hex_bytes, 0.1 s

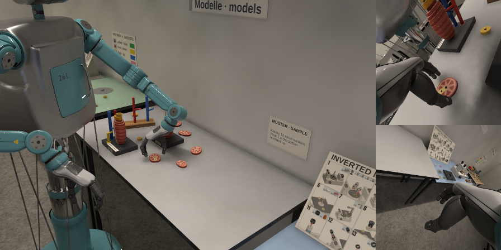R -301 599 777, 1 100 0, 97 -1 -24, 65, tips 15 7 125, 21 87 126, 4 87 125. L -150 714 1291, -1 100 0, 99 1 16, 66, tips 15 -6 125, 21 -87 125, 4 -87 126. Base. Camera 750, 0 41 91, 100 0 0

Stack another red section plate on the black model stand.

80080080080080080051A8008008008008008008008008007F87F98277FF80080E654800800800800800800800800800800800800
